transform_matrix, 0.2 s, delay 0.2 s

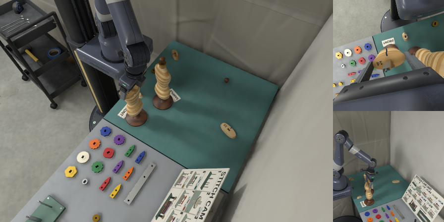R 298 -187 231, -26 0 -97, -2 100 0, 90. Base. Camera 727 -592 986, -28 44 -85, 84 55 1
matrix: -0.965 -0.025 -0.260 0.298 -0.024 1.000 -0.004 -0.187 0.260 0.003 -0.966 0.231; gripper: 0.090
base: 0.000 0.000 0.000

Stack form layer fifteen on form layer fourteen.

matrix: -0.965 -0.025 -0.261 0.298 -0.025 1.000 -0.005 -0.188 0.261 0.001 -0.965 0.229; gripper: 0.104
